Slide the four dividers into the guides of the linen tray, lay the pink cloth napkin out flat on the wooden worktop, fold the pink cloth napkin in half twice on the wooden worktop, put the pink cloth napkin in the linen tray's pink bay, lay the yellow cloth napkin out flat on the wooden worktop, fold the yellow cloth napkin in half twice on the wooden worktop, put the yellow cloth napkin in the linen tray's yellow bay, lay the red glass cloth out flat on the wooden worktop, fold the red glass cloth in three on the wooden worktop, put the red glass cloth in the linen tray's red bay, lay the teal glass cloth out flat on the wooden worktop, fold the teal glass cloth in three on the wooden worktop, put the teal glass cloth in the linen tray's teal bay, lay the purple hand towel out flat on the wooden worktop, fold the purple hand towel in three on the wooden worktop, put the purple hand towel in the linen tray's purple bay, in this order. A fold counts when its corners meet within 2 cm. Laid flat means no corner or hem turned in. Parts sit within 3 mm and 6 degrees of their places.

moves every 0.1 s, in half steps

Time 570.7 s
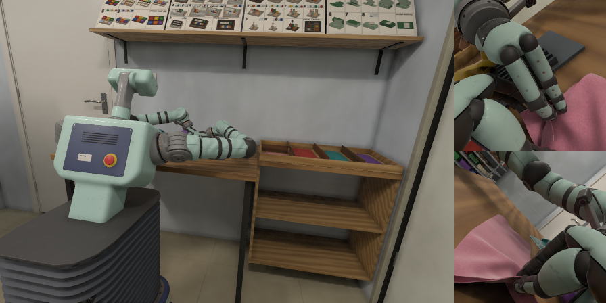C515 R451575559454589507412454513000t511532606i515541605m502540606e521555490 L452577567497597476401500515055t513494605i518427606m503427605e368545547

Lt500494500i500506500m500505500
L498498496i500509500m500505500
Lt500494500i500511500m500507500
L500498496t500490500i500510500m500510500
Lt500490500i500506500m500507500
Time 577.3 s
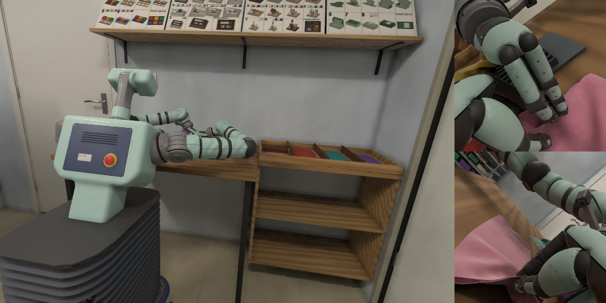C515 R451575559454589507412454513000t511532606i515541605m502540606e521555490 L453578567497597476401501515020t512477605i518445605m503445605e369545547

Lt501494499i500504500m500504500
Lt500494500
Li500504500m500504500
Lt500497500i500504500m500504500
Lt500496500i500504500m500504500
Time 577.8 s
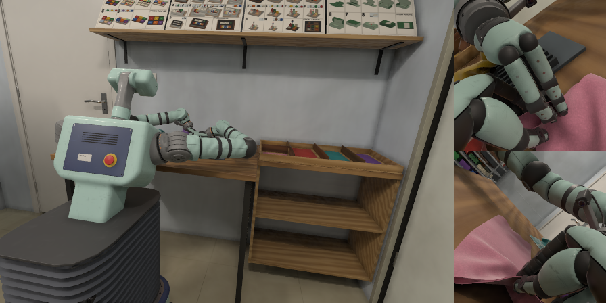C515 R451575559454589507412454513000t511532606i515541605m502540606e521555490 L453578567497597476401501515008t512470604i518450605m503450605e369545547

Lt500496500i500504500m500504500
Lt500496500i500505500m500504500
Lt500495500i500505500m500504500
Lt500495500i500505500m500505500
Lt500494500i500507499m500505500
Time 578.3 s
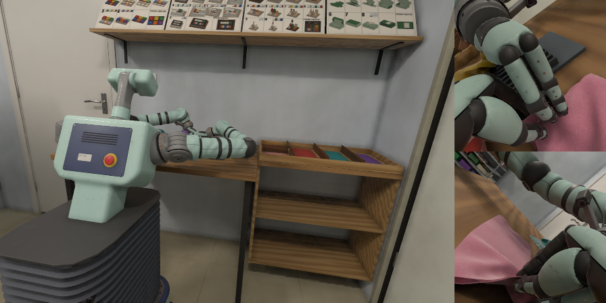C515 R451575559454589507412454513000t511532606i515541605m502540606e521555490 L453578567497597476401501514000t513467605i518454606m503455605e369545547

Lt500493499i500508498m500506500
Lt500494498i499505498m500503499
Lt501485496i498510496m501506497
Lt501478493i497514494m501508496
Lt502474491i498516494m501509496
